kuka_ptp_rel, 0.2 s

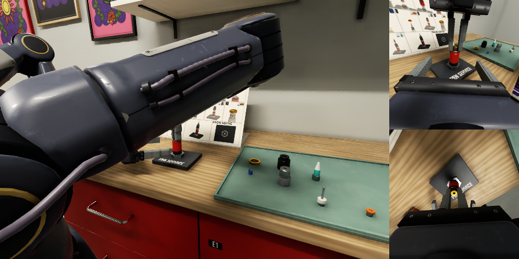R joints 20 66 67 80 -73 90 -90, 541 -98 90, 0 0 -100, -61 -79 0, 15. L joints 3 66 15 120 149 68 -31, 502 -61 64, 73 -68 -9, -68 -73 0, 110. Torso joints 531. Base. Camera 16 -403 288, 87 40 -29, 41 -91 -3

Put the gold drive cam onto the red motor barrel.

R: PTP_REL {A1 -0.03, A2 -0.06, A3 0.00, A4 -0.10, A5 0.11, A6 0.07, A7 -0.09}
R: GRIP(29.9)
